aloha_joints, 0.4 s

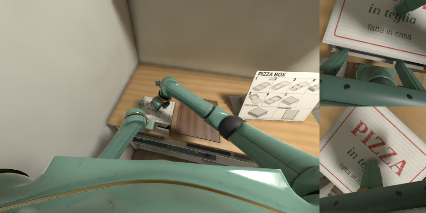R joints 45 6 -59 80 76 -101 46, 442 35 969, 5 27 -96, 66 -73 -17, 0. L joints 0 7 -34 121 34 -117 60, 344 91 959, 37 -6 -93, -21 -98 -2, 100. Torso joints 488. Base. Camera 96 4 1513, 55 3 -83, 5 -100 0
[-0.006, 0.118, -0.586, 2.107, 0.598, -2.036, 1.054, 0.91, 0.779, 0.106, -1.031, 1.391, 1.334, -1.759, 0.809, 0.00, 0.488, 0.000, 0.000, 0.000]

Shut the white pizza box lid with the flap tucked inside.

[-0.007, 0.123, -0.589, 2.101, 0.591, -2.022, 1.054, 0.91, 0.771, 0.094, -1.042, 1.401, 1.324, -1.761, 0.833, 0.00, 0.488, 0.000, 0.000, 0.000]
